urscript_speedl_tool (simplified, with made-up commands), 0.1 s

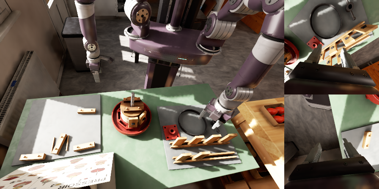R -216 628 603, 0 100 0, 11 0 -99, 70. L 361 566 293, 0 100 0, 74 0 -67, 62. Base. Camera 760, 7 80 60, 100 -9 0

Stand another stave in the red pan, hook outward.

right: speedl(in_tool([0.000, 0.000, 0.000, 0.00, 0.00, 0.00]), a=5)
right: rq_move(66)
left: speedl(in_tool([0.089, 0.181, 0.012, 0.04, 0.03, -1.00]), a=5)
left: rq_move(87)
set_base([0.000, 0.000, 0.00])
